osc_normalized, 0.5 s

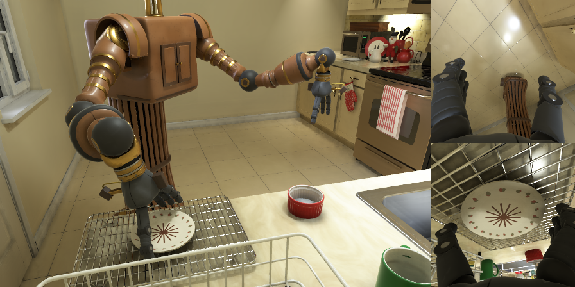R 586 -616 951, 26 18 -95, -46 89 5, 126, tips 0 -92 134, 23 91 136, 0 91 136, -23 91 136. L 699 237 989, 0 0 -100, 0 -100 0, 126, tips 0 76 145, 23 -74 147, 0 -74 147, -23 -74 147. Camera 976 -998 1377, -50 77 -39, 85 53 -2

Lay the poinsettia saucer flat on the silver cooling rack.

[0.000, 0.000, 0.170, 0.000, 0.000, 0.000, -1.00, 0.000, 0.000, 0.000, 0.000, 0.000, 0.000, 0.000, 0.000, 0.000, 0.000, 0.000, 0.000, 0.000, 0.000, 0.000, 0.000, 0.000, 0.000, -1.00, 0.000, 0.000, 0.000, 0.000, 0.000, 0.000, 0.000, 0.000, 0.000, 0.000, 0.000, 0.000]
